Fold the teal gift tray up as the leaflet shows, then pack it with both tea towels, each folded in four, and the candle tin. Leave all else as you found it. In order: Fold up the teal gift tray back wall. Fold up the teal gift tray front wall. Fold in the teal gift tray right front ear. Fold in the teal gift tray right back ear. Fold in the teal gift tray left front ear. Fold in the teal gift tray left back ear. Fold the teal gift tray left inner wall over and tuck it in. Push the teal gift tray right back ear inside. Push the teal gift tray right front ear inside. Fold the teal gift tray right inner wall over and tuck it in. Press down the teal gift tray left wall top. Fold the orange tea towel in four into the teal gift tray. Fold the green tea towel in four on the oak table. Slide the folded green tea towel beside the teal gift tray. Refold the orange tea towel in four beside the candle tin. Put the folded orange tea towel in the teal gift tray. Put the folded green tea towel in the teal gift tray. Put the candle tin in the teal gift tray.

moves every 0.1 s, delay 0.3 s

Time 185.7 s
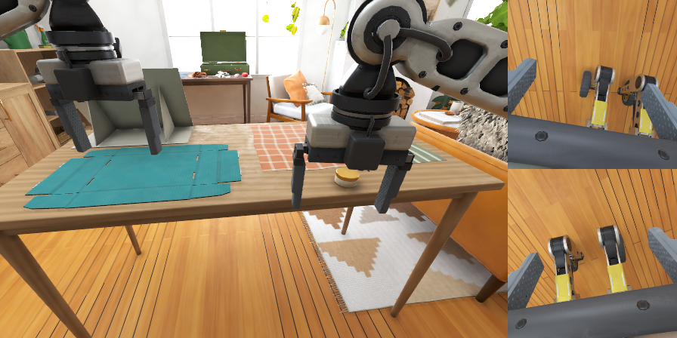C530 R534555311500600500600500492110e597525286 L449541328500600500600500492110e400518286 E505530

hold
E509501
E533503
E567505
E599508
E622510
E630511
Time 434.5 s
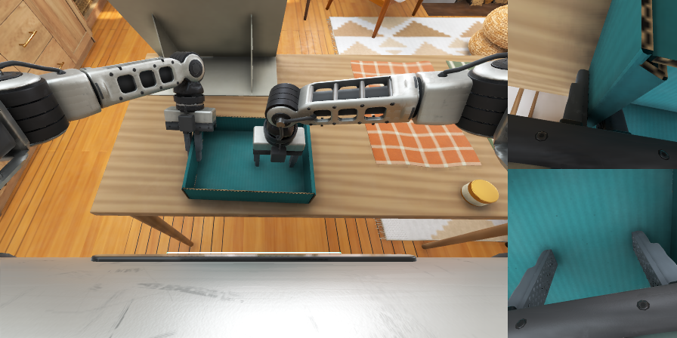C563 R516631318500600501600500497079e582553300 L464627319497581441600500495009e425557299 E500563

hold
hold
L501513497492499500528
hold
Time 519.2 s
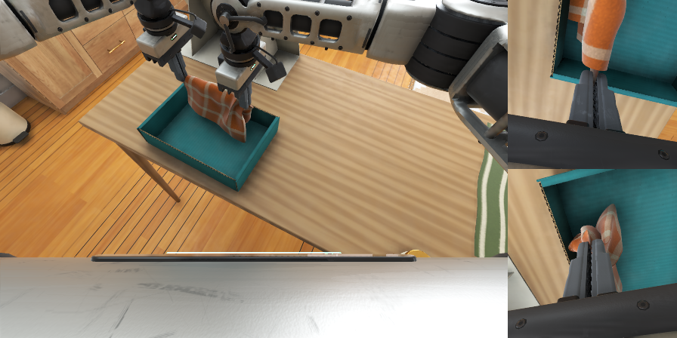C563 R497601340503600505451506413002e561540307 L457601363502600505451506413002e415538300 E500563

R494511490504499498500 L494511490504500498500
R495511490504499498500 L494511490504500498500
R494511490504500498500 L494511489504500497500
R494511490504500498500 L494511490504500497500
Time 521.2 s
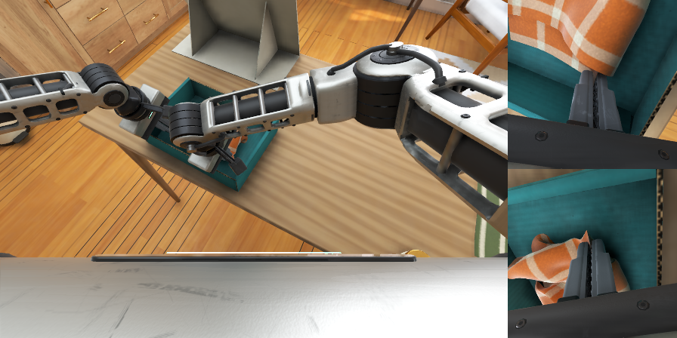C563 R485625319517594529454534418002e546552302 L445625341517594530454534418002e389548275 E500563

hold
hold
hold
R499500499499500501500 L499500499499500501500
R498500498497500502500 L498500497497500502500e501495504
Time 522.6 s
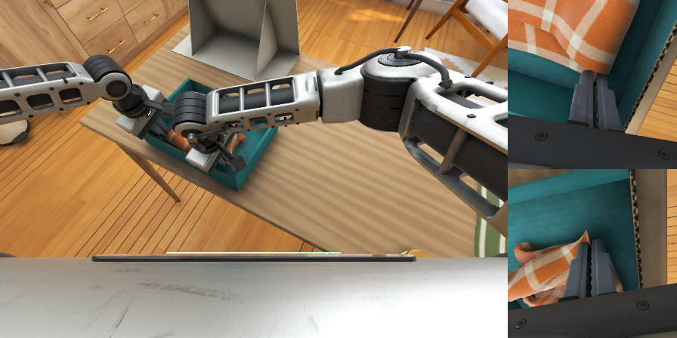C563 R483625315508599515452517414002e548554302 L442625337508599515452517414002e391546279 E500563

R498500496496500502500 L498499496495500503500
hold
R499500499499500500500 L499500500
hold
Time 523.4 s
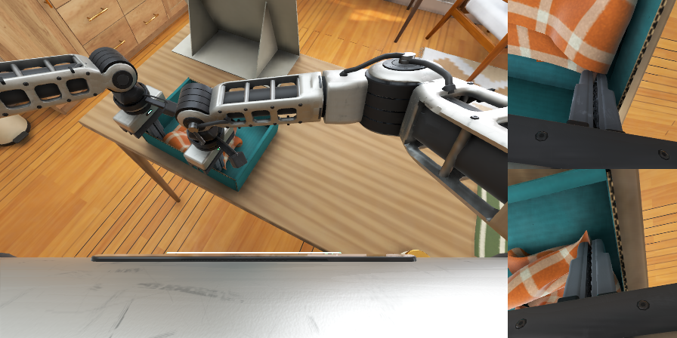C563 R481625312502600503451504413002e550555302 L440625334502600503451503413002e394545282 E500563

R502490502499500500500 L501491502
R503484503499500501500 L502485503499500501500
R503481504499500501500 L502481504498500501500
R503479504 L503479505
R503479504498500500500 L502479505499500501500
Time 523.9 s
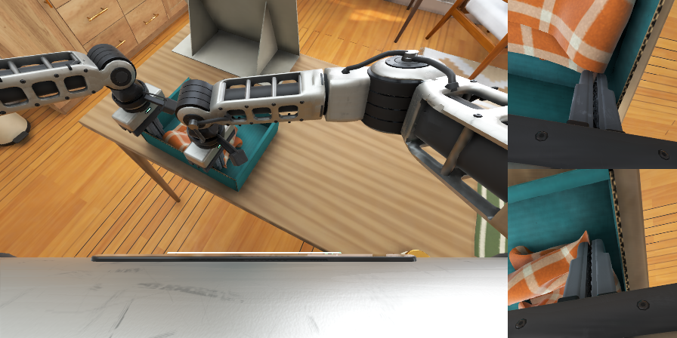C563 R481623312502600503451503413002e551554302 L440623334502600503451503413002e394545282 E500563

R503479504 L502479504499500501500
R503479504 L502478504
R502479503499500500500 L502478503499500500500
R502478503 L502478503
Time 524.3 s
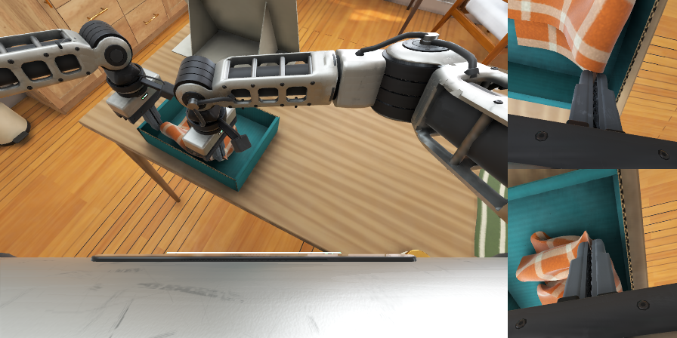C563 R482614314501600501451501413002e553550304 L441614336500600501451501413002e394542284 E500563

R502478503 L502479503
R502478503500500500500 L502478503
R502479503 L502478503e501489503
R502479503 L502478504e502489504
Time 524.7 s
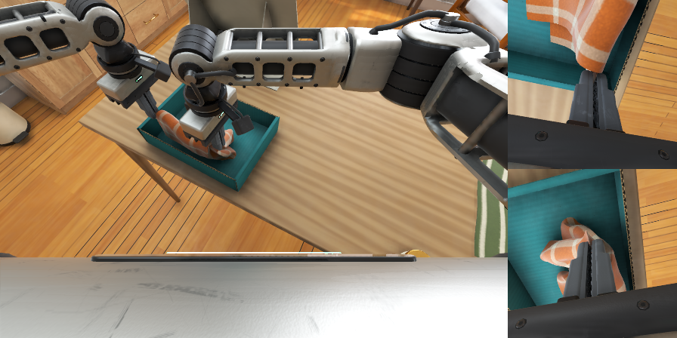C563 R483604316500600500451500413002e555545306 L442605338500600500451500413002e394538285 E500563

R502478503 L502479504e502490504
R502479502 L501480503
R501482502 L501483503
R501488501 L501487502
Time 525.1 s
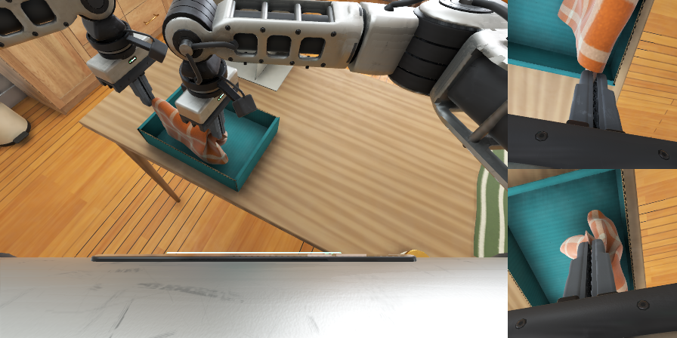C563 R484595317500600500451500413002e556541307 L443595339500600500451500413002e394535286 E500563

R500494501 L500494501
hold
R500500500 L499500500
hold
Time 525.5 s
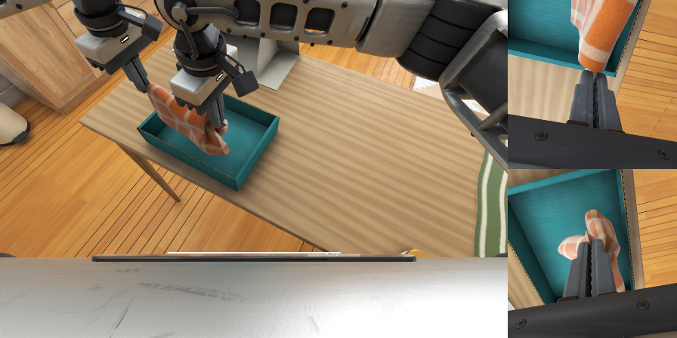C563 R485587318500600500451500413002e556537308 L444587340500600500451500413002e395531287 E500563

hold
hold
hold
hold
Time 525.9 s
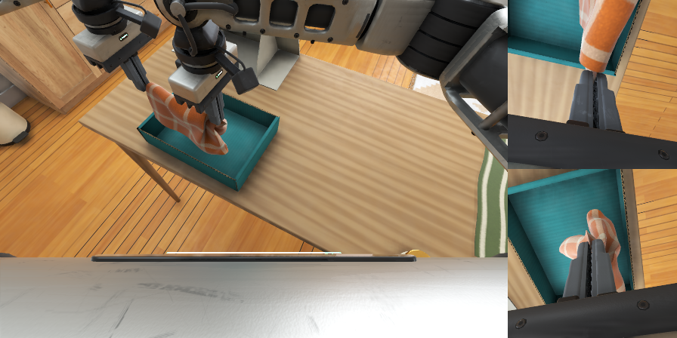C563 R485587318500600500451500413002e556536308 L443587340500600500451500413002e395531287 E500563

hold
hold
hold
hold
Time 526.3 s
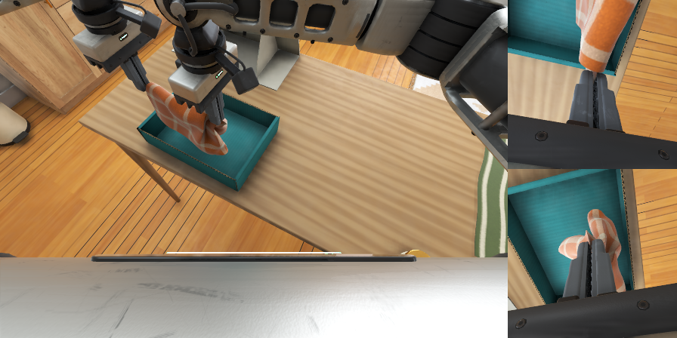C563 R485587318500600500451500413002e556536308 L443587340500600500451500413002e395531287 E500563

hold
hold
hold
hold
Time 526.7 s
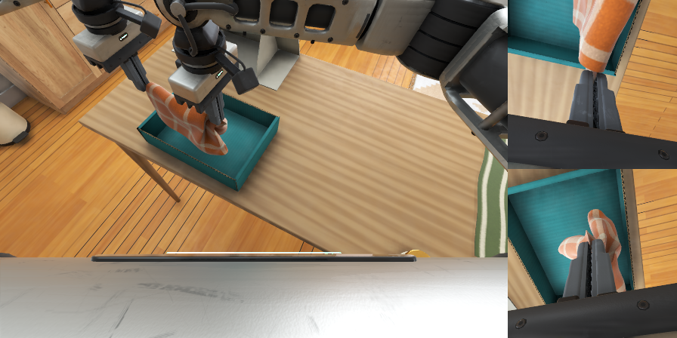C563 R485587318500600500451500413002e556536308 L443587340500600500451500413002e395531287 E500563

hold
hold
hold
hold
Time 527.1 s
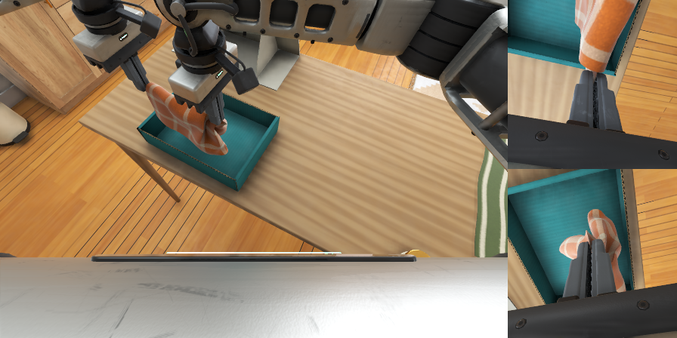C563 R485587318500600500451500413002e556536308 L443587340500600500451500413002e395531287 E500563

hold
hold
R498504496 L497501495
R495509491 L494503490
R494514489 L493506487
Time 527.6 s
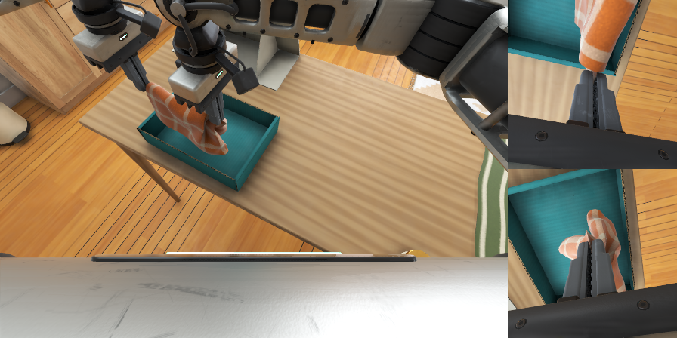C563 R485587318500600500451500413002e556536308 L443587340500600500451500413002e395531287 E500563

R494517490 L493509488
R496519492 L495511491
R498520494 L497512495
R500518498 L500512501
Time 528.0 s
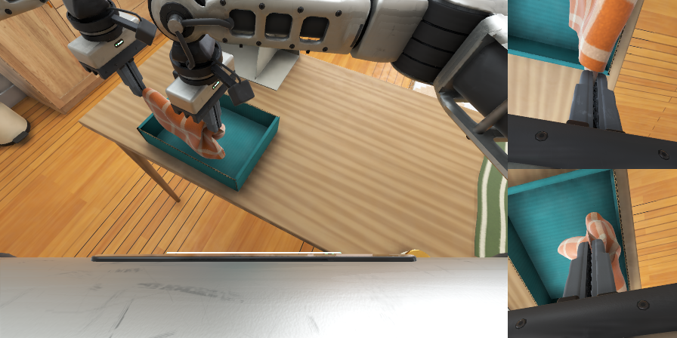C563 R483590315500600500451500413002e555538307 L442588337500600500451500413002e392532284 E500563

R502515502 L502513505
R504510507 L504513508
R507507510 L505512510
R508504513 L506510511
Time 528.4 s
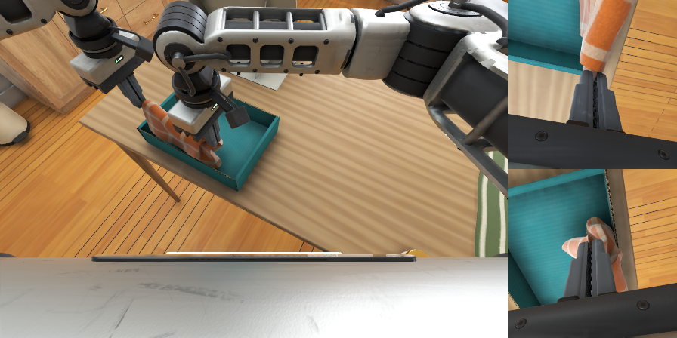C563 R482598313500600500451500413002e554543306 L440593335500600500451500413002e391534282 E500563

R509502515 L507509512
R509500516 L507507514
R509500516 L508506515
R509501517 L508506515
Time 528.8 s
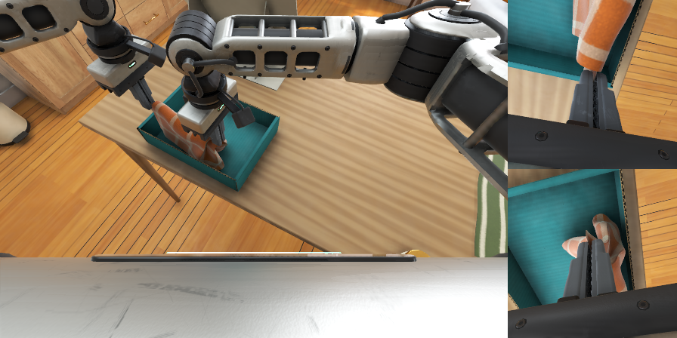C563 R484602317500600500451500413002e555544306 L443599339500600500451500413002e394536285 E500563

R509503517 L508506515
R509505516499500501500 L508507515499500501500
R509507514 L508508515
R508510513498500501500 L508510515498500501500
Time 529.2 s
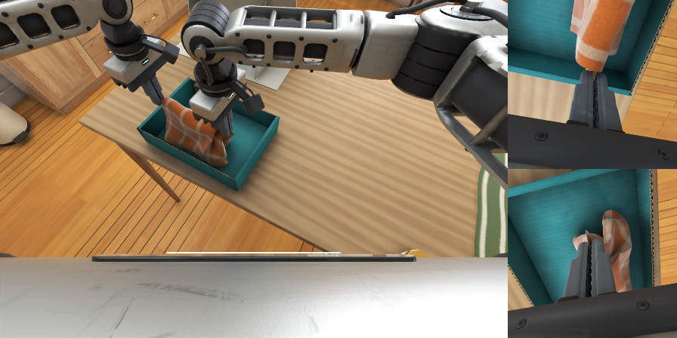C563 R488602324500600500451500413002e558543306 L446602345500600500451500413002e400538290 E500563

R508512512498500501500 L507511514498500501500
R507514511 L507514512
R506515510 L507516512500500501500
R505516510499500500500 L506516512e518505508
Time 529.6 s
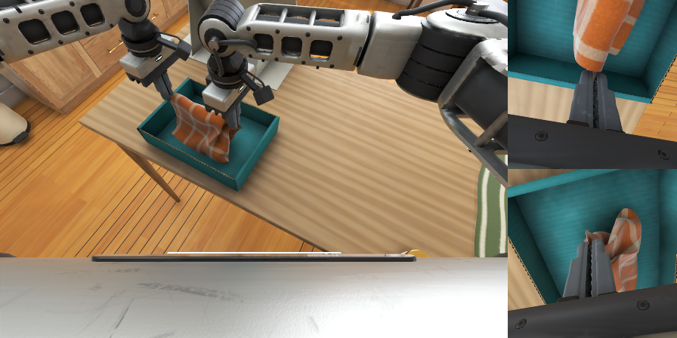C563 R491605330499600498451498413002e559544306 L449605351499600498451498413002e407540295 E500563

R506516510498500501500 L506516512499500501500e521504509
R506516510498500501500 L507516511498500501500
R506516510498500501500 L507516511498500502500
R505515510 L506515510
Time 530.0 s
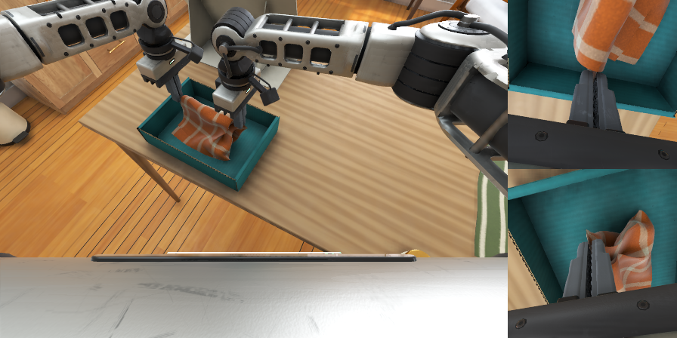C563 R494612335498600496451496413002e559547305 L453612357498600496451496413002e415543299 E500563

R506514510 L505515509
R505513509500500500500 L505513510
R504512508499500501500 L505511510499500501500
R504510507 L504509508
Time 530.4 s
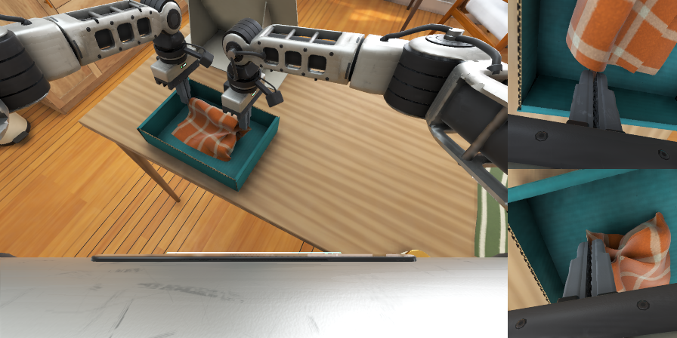C563 R497619339497600493451493413002e558550304 L455619361496600494451493413002e426546302 E500563

R504507506 L503506505
L501503503
hold
R500500500
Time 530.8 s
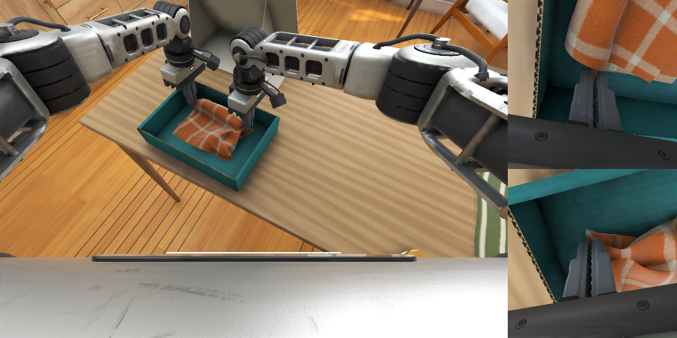C563 R499624343496600492451491413002e556552303 L458624365496600492451491413002e437548304 E500563

hold
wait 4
R500500499500500500510 L499500499500500500515
R500500499500500500522 L499500499500500500522
R501499498 L499499499
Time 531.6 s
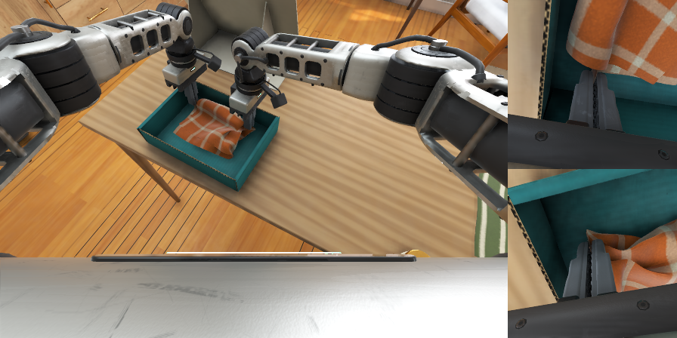C563 R499625344496600493451491413002e556552303 L458625366496600493451491413002e439549304 E500563

R502497497 L499497499
R506492496501500499500 L498492500501500499500
R510485495502500499504 L498486501502500499504
R510476492503500499500 L497476499502500499500
